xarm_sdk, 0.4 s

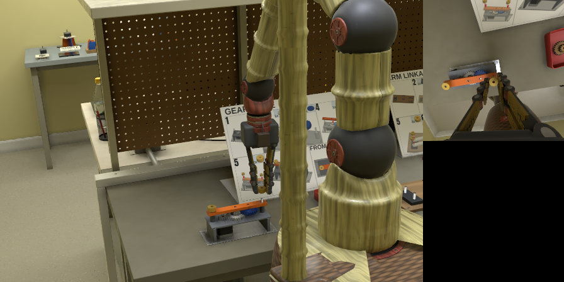R 453 -14 127, -1 -1 -100, -27 -96 1, 20. Base. Camera -763 663 783, 86 -38 -35, -42 -91 -5
arm.set_servo_cartesian([452.8, -14.2, 127.1, 179.5, 0.4, -15.8])
arm.set_gripper_position(128)
base.move(0.0, 0.0, 0.0)

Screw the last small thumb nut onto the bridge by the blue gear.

arm.set_servo_cartesian([453.6, -13.9, 118.1, 179.8, 0.6, -15.1])
arm.set_gripper_position(67)
base.move(0.0, 0.1, 0.0)
